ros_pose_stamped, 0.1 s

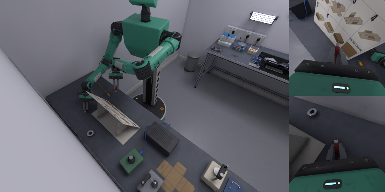R 667 -274 885, 65 28 -71, 40 -92 1, 15. L 455 -67 1059, 57 29 -77, 45 -89 0, 15. Base. Camera 1066 510 1879, -59 -30 -75, -46 89 1
right_pose: {position: {x: 0.6667, y: -0.2738, z: 0.8849}, orientation: {x: -0.904, y: -0.190, z: -0.375, w: 0.074}}
right_gripper: {position: 0.0150}
left_pose: {position: {x: 0.4550, y: -0.0670, z: 1.0594}, orientation: {x: -0.914, y: -0.220, z: -0.331, w: 0.079}}
left_gripper: {position: 0.0149}
base: {forward: 0.0000, left: 0.0000, turn_left: 0.000}

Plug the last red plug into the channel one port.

right_pose: {position: {x: 0.6488, y: -0.2802, z: 0.9275}, orientation: {x: -0.909, y: -0.189, z: -0.364, w: 0.072}}
right_gripper: {position: 0.0002}
left_pose: {position: {x: 0.4562, y: -0.0628, z: 1.0823}, orientation: {x: -0.915, y: -0.215, z: -0.331, w: 0.078}}
left_gripper: {position: 0.0000}
base: {forward: 0.0000, left: -0.0001, turn_left: 0.000}
